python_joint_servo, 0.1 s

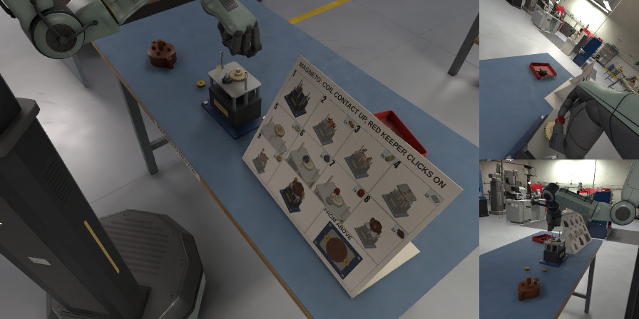R joints 43 6 102 -38 -98 73, 333 -400 185, 0 -3 -100, -56 -83 2, 5, tips 22 38 128, 24 71 130, 8 54 76, -13 52 67. Torso joints 830. Base. Camera -461 -545 738, 63 12 -77, 17 -99 -2
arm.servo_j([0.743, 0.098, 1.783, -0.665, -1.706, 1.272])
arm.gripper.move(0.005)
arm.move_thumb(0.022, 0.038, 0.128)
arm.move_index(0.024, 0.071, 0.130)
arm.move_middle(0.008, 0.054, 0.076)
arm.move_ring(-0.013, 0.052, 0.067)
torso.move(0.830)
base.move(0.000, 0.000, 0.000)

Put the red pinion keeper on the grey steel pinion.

arm.servo_j([0.749, 0.047, 1.834, -0.685, -1.774, 1.338])
arm.gripper.move(0.000)
arm.move_thumb(0.023, 0.041, 0.128)
arm.move_index(0.025, 0.067, 0.129)
arm.move_ring(-0.013, 0.051, 0.068)
